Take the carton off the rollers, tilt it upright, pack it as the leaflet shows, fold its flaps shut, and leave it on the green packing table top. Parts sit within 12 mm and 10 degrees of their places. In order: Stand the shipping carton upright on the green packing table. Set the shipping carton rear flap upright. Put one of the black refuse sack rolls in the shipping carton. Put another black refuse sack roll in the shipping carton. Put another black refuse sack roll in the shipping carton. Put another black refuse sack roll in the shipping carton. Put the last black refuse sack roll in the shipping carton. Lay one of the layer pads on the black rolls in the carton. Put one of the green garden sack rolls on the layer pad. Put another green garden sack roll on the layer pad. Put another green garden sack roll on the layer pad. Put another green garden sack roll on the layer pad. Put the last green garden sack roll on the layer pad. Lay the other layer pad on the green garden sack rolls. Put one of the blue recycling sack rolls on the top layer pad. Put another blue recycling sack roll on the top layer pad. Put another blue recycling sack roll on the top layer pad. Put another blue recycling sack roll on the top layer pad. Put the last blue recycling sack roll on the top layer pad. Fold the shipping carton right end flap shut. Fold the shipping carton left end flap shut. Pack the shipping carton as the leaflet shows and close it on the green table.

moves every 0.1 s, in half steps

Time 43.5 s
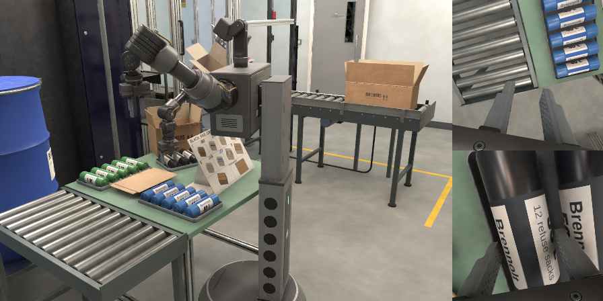C519 R415698792495599509584500554062e457590814 L412591637500600500590500543030e437519581

R498498499500500500460
R500500500500500500460
R500500500500500500460
R501500498500500500460
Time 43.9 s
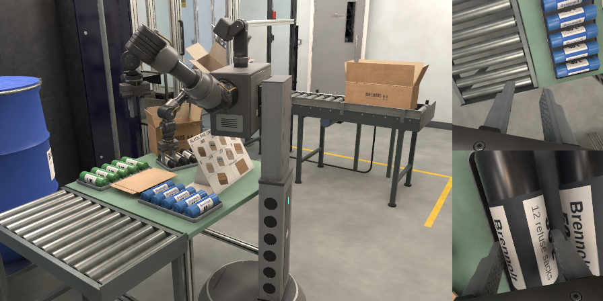C519 R415698792495599509584500554053e457590814 L412591637500600500590500543030e437519581

R500500500500500500490 L500500500
R500500500500500500490
R500500500500500500490
hold
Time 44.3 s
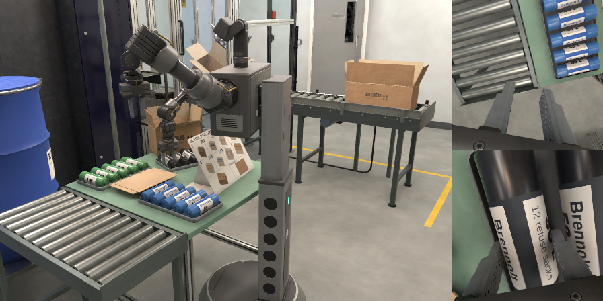C519 R415698792495599509584500554053e457590814 L412591637500600500590500543030e437519581

hold
hold
hold
R512490484500500500510
R522480466500500500509
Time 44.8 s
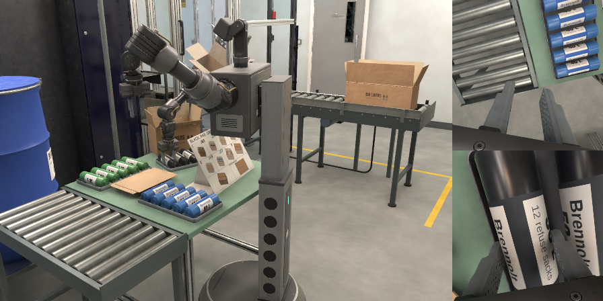C519 R416697791495599509584500554057e457590814 L412591637500600500590500543030e437519581

R531462453
R533448449
R528428449499502502500
R517416449496504505478
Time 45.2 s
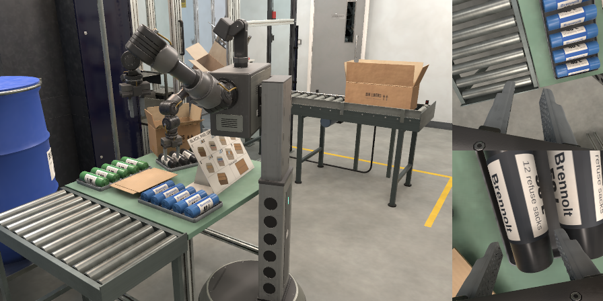C519 R421687781494599509585501553062e457584815 L412591637500600500590500543030e437519581

R495422449490512511500
R473440450485520517500
R458458454481524522500e506486507
R451468457480526524500e506494507
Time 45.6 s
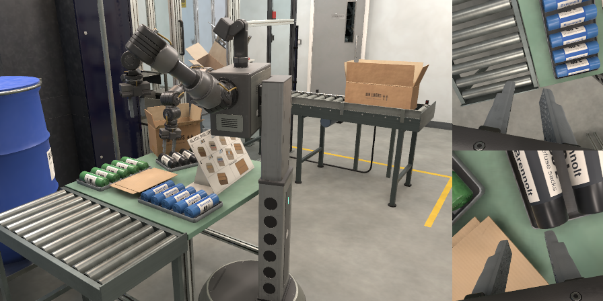C519 R419675772485599503589512545040e457578817 L412591637500600500590500543030e437519581

R451472464482526525500e506502507
R452474466484526525500e505508509
R449470472485524528500e506506507
R447472475485524528500
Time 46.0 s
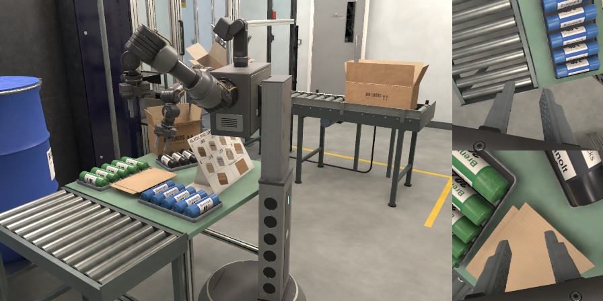C519 R409669765468595495591532525040e458578818 L412591637500600500590500543030e437519581

R447472482487524527500
R447470486489526528500
R449472492491526529500
R452470495492526532500
